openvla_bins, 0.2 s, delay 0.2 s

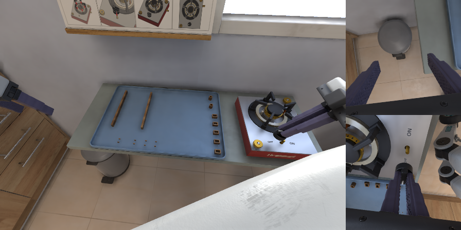R 342 47 462, -45 51 73, -12 78 -62, 11. L -447 -17 489, 3 35 94, 99 8 -6, 93. Base. Head -20 52. Camera 517, 0 -62 -79

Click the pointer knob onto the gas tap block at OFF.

134 132 132 128 128 127 1 128 128 128 128 128 128 186 128 128 128 128 128
